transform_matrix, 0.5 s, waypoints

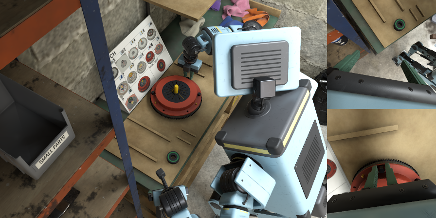R 537 -199 72, 0 0 -100, -100 -9 0, 21. L 289 398 154, 33 -35 -88, -72 -70 0, 110. Base. Camera 89 724 1237, 31 -48 -82, -84 -55 0
right matrix: 0.092 -0.996 0.002 0.537 -0.996 -0.092 -0.001 -0.199 0.001 -0.002 -1.000 0.072; gripper: 0.021
left matrix: 0.611 -0.719 0.331 0.289 -0.630 -0.695 -0.346 0.398 0.479 0.003 -0.878 0.154; gripper: 0.110
base: 0.000 0.000 0.000

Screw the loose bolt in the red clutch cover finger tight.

right matrix: 0.507 -0.862 0.001 0.541 -0.862 -0.507 -0.001 -0.198 0.001 0.000 -1.000 0.071
